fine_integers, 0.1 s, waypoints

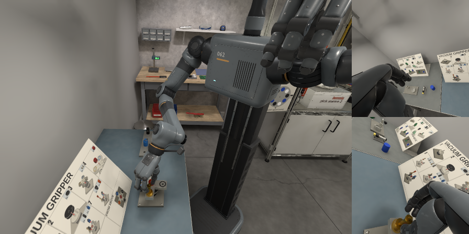R 517 -39 128, 0 -1 -100, 98 18 0, 24, tips 17 27 123, 25 66 124, 6 67 124, -13 40 66. L 434 255 660, 0 0 -100, -100 0 0, 96, tips 17 13 122, 29 -106 123, 6 -107 125, -18 -107 121. Base. Camera 743 333 700, -59 -62 -51, -74 67 4
51660,-3907,12808,20139,24085,-88,2366,1663,2656,12310,2530,6650,12429,560,6696,12410,-1308,3989,6625,43416,25537,65963,-22201,22217,-7,9600,1686,1265,12195,2906,-10599,12348,560,-10691,12459,-1799,-10703,12099,0,0,0

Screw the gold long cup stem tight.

51566,-3806,12883,13279,28498,-2,2365,1660,2622,12315,2486,6638,12427,560,6701,12407,-1332,4000,6560,43432,25701,65911,-22209,22224,5,9600,1686,1265,12195,2906,-10599,12348,560,-10691,12459,-1799,-10703,12099,34,-25,5
